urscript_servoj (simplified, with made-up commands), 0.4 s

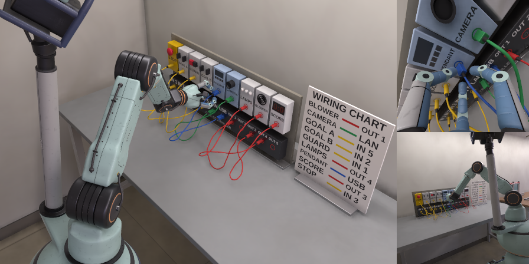R joints -41 35 99 49 -47 146, 599 375 186, 95 12 -29, -29 -3 -96, 30, tips 0 -21 146, 21 11 146, -20 11 146. Torso joints 230. Base. Camera -229 -801 1044, 44 68 -59, 83 -55 -1
servoj([-0.7242, 0.6067, 1.7335, 0.8629, -0.8278, 2.5407])
rq_move(202)
set_thumb([0.000, -0.021, 0.146])
set_index([0.021, 0.011, 0.146])
set_middle([-0.020, 0.011, 0.146])
set_torso([0.230])
set_base([0.000, 0.000, 0.0000])

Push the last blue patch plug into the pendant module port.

servoj([-0.7377, 0.6371, 1.7493, 0.8197, -0.9321, 2.5998])
rq_move(201)
set_thumb([0.000, -0.023, 0.147])
set_index([0.020, 0.012, 0.147])
set_middle([-0.020, 0.012, 0.147])
